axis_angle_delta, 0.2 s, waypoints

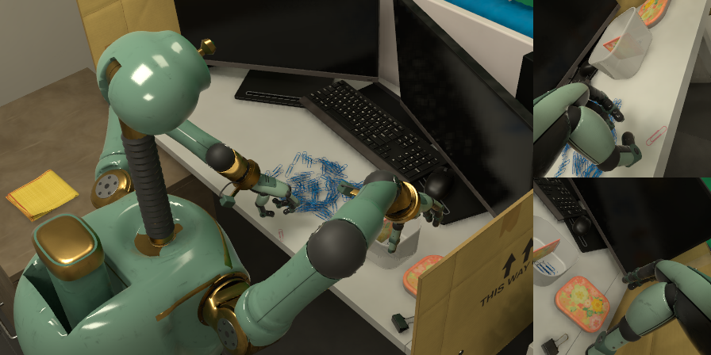R 425 -187 972, 0 0 -100, 100 0 0, 81, tips 13 -10 103, 18 89 104, 3 89 105. L 388 143 801, 5 -3 -100, -84 54 -6, 10, tips 14 -23 90, 15 -56 91, 5 -36 62. Camera -259 -736 1888, 43 61 -67, 77 -63 -8

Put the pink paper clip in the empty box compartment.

right position: 0.0 0.0 0.0; rotation: 0.32 -0.95 0.04 0.1
left position: -0.2 -0.1 -2.3; thumb: 0.0 0.0 0.0; index: 0.0 0.1 0.0; middle: 0.0 0.0 0.0
